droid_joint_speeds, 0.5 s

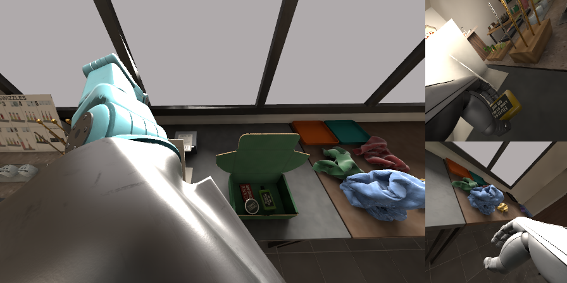R joints 11 46 -25 129 18 -77 45, 422 -255 997, 9 0 -100, 100 -1 9, 32, tips 15 23 124, 21 70 125, 4 70 125. L joints -52 92 -23 51 -42 73 -25, 9 694 922, 0 0 -100, 82 57 0, 47, tips 15 -15 124, 22 -77 125, 4 -77 125. Torso joints 430. Base. Head 57 49. Camera 75 66 1484, 36 55 -75, 84 -54 0

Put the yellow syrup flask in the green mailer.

[0.00, 0.00, 0.00, 0.00, 0.00, 0.00, 0.00, 0.67, 0.000, 0.000, 0.000, 0.000, 0.000, 0.000, 0.000, 0.000, 0.000, 0.00, 0.02, -0.03, 0.01, 0.04, -0.01, 0.00, 0.66, 0.000, 0.000, 0.000, 0.000, 0.000, 0.000, 0.000, 0.000, 0.000, 0.000, 0.000, 0.000, 0.000, 0.00, 0.00]
